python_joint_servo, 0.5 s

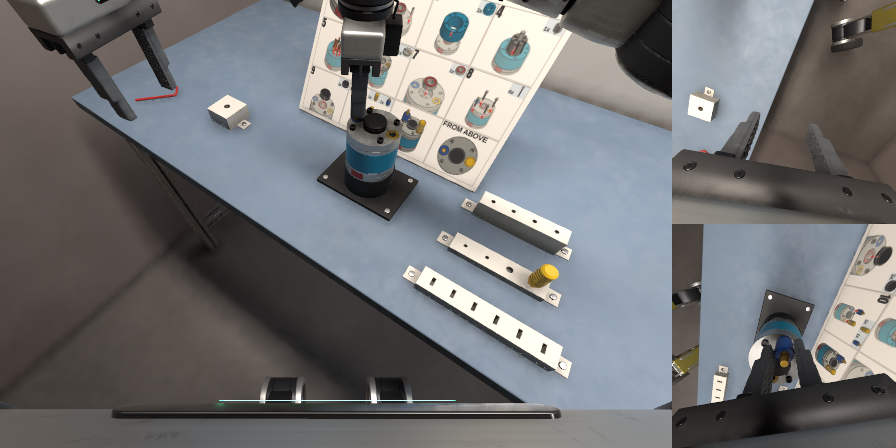R joints 90 13 -83 73 -91 97 -25, 505 -34 160, -1 0 -100, 100 -10 -1, 26. L joints 103 51 -91 99 -80 98 -67, 450 239 212, 0 0 -100, -90 44 0, 59. Torso joints 379. Base. Head 0 57. Camera 110 0 439, 54 0 -84, 0 -100 0
right.servo_j([1.576, 0.229, -1.455, 1.270, -1.594, 1.687, -0.433])
right.gripper.move(0.026)
left.servo_j([1.798, 0.889, -1.586, 1.735, -1.405, 1.707, -1.166])
left.gripper.move(0.059)
torso.move(0.379)
base.move(0.000, 0.000, 0.000)
head.move(0.000, 1.000)

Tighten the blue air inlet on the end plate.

right.servo_j([1.575, 0.230, -1.454, 1.269, -1.596, 1.686, -0.285])
right.gripper.move(0.017)
head.move(0.000, 0.998)
